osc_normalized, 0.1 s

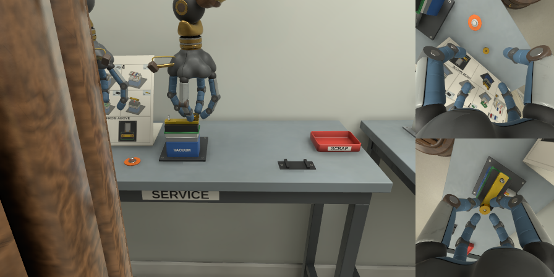R 636 -252 141, 0 -1 -100, 91 -41 0, 38, tips 0 -29 179, 30 0 179, 0 29 179, -29 0 179. L 674 28 165, 0 0 -100, -99 13 0, 115, tips 0 67 179, 67 0 178, 0 -67 179, -67 0 179. Base. Camera -231 -221 465, 90 -7 -43, -9 -100 -2

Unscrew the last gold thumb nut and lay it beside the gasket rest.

[0.001, 0.004, -0.007, 0.007, -0.011, -0.283, 0.65, 0.000, 0.019, 0.003, -0.024, 0.000, 0.000, 0.001, -0.016, -0.001, 0.015, 0.000, 0.004, 0.000, 0.000, 0.000, 0.000, 0.000, 0.000, -0.19, 0.000, 0.000, 0.000, 0.000, 0.000, 0.000, 0.000, 0.000, 0.000, 0.000, 0.000, 0.000, 0.000, 0.000, 0.000]
